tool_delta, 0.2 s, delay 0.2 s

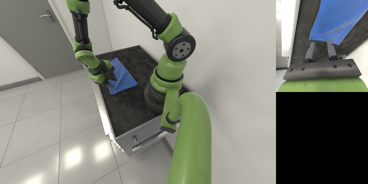R -132 321 325, 24 95 22, 39 -30 87, 30. Camera 401, 0 78 63, 100 0 0

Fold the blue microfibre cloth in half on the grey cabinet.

R488593471513499500500
